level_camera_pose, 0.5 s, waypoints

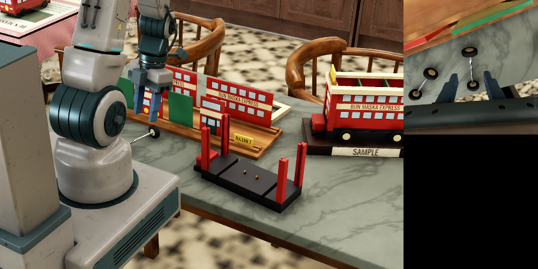R -133 693 1251, -15 98 -15, 70 0 -72, 46. Base. Camera 774, 0 52 86, 100 -1 0
R467673563485598485570500428046 B500500500

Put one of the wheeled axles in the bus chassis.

R472680568499600499570500428046
